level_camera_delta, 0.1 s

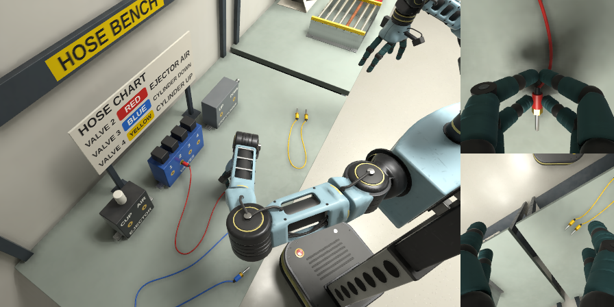R 503 598 792, 0 100 0, -87 0 -48, 112, tips 19 -66 131, 19 66 131, -19 66 131, -19 -66 131. L 23 886 468, -12 99 -12, -71 0 71, 0, tips 19 9 128, 19 -6 127, -19 -12 129, -19 13 129. Base. Camera 913, 1 82 57, 100 -1 0

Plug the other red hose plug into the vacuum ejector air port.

R500500500500500500500 L501478500500500500500t500499500i500500500m500508497r500492497
